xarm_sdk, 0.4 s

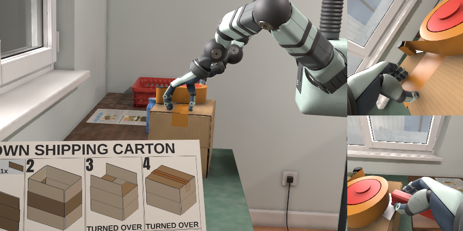R 480 -61 986, 20 68 -71, 96 -28 1, 23, tips 12 20 105, 17 56 105, 4 56 105, -11 56 102. L 488 177 966, 0 0 -100, -100 9 0, 47, tips 13 -10 105, 18 -70 105, 3 -69 105, -10 -71 102. Base. Camera 313 1687 1274, 13 -97 -22, -99 -14 4
right.set_servo_cartesian([479.9, -61.2, 985.7, 179.4, -45.1, 74.3])
right.set_gripper_position(244)
right.move_thumb(12.5, 19.9, 104.6)
right.move_index(17.5, 55.7, 105.4)
right.move_middle(3.5, 55.7, 105.4)
right.move_ring(-10.7, 56.3, 102.0)
left.set_servo_cartesian([488.4, 176.9, 965.8, -179.9, -0.1, -94.9])
left.set_gripper_position(494)
left.move_thumb(13.1, -10.1, 104.7)
left.move_index(17.7, -70.1, 104.9)
left.move_middle(3.3, -68.9, 104.8)
left.move_ring(-10.4, -71.1, 102.3)
base.move(0.0, 0.0, 0.0)

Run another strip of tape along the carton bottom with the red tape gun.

right.set_servo_cartesian([480.0, -60.9, 985.5, 179.5, -45.1, 74.2])
right.set_gripper_position(25)
right.move_thumb(15.5, 46.8, 95.9)
right.move_index(16.5, 39.6, 100.8)
right.move_middle(4.0, 46.4, 102.4)
right.move_ring(-9.9, 49.6, 101.4)
left.set_servo_cartesian([487.7, 177.7, 962.5, -180.0, 0.0, -94.9])
left.set_gripper_position(510)
left.move_thumb(12.8, -9.0, 104.9)
left.move_index(17.7, -70.3, 104.9)
left.move_middle(3.3, -70.0, 105.1)
left.move_ring(-10.4, -71.0, 102.3)
base.move(0.1, 0.1, 0.0)
